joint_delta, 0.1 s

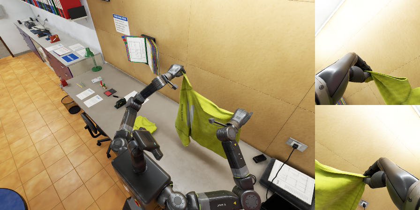R joints 85 42 -47 107 26 -74 48, 601 -215 648, 76 1 -64, 64 0 76, 0, tips 16 39 125, 21 51 126, 5 47 126, -12 46 122, -28 88 110. L joints 99 38 -47 95 32 -73 41, 603 214 763, 82 1 -58, -58 1 -82, 0, tips 12 -43 124, 22 -50 126, 3 -51 126, -12 -47 122, -27 -49 109. Torso joints 382. Base. Camera -174 -370 1359, 49 55 -68, 71 -70 -6

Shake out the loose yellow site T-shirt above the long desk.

R500498499497498501500500t505540477i497475487m501489493r500500500l500501500 L500499500496500502499500t509462477i497524488m502514493r500500500 B499500500
